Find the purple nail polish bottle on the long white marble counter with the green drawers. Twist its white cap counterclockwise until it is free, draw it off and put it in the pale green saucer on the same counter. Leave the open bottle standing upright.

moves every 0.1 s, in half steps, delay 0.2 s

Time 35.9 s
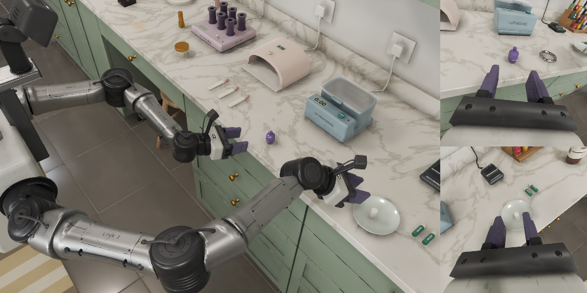C548 R579701390586550509512499401034e476675333 L510723457593518530531501405052e409706499

hold
hold
hold
hold
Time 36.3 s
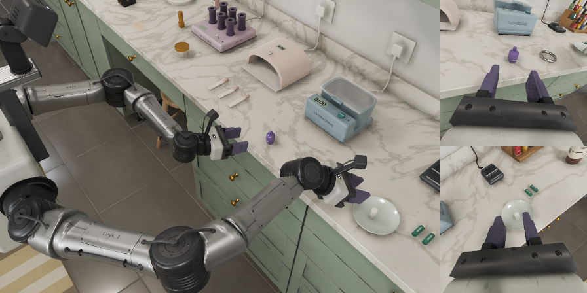C548 R579701390586550509512499401034e476675333 L510723457593518530531501405052e409706499

hold
hold
hold
hold
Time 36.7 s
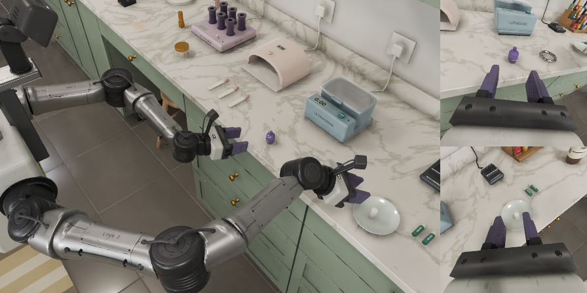C548 R579701390586550509512499401034e476675333 L510723457593518530531501405052e409706499

done
